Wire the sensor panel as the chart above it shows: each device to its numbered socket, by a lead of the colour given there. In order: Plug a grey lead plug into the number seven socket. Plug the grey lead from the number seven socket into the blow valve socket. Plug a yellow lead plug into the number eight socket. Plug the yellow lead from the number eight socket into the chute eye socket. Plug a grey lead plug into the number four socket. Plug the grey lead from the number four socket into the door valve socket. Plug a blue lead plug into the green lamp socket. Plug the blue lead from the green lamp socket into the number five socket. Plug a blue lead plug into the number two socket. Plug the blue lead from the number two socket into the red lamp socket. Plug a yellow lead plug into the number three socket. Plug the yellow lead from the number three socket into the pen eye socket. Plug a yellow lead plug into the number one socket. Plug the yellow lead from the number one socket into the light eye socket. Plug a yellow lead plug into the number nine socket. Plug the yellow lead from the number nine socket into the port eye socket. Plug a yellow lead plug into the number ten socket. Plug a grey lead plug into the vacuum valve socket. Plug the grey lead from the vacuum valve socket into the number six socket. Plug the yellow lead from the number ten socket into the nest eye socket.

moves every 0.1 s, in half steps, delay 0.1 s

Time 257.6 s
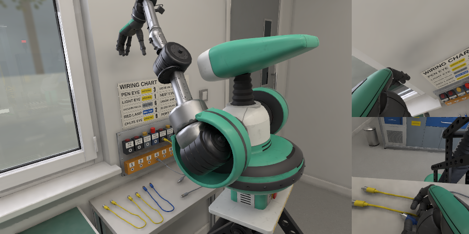C515 R557662548536586537544519412011t518528607i517566608m506544574r490540566l479539559e589568533 L454496495497600502579503439096t515512623i521394624m504394625r487393622l472396602e496506421

hold
R498498500500500498500
R496500500498500498500
R496502500496500498500
R496502502496500498500
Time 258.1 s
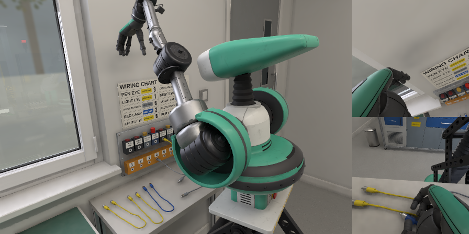C515 R557662548537586536544518412011t518528607i517566608m506544574r490540566l479539559e588569533 L454496495497600502579503439096t515512623i521394624m504394625r487393622l472396602e496506421

R496502502494500496500
R496504502492500496500
R494506502492500496500e474504501
R494508502492500496500
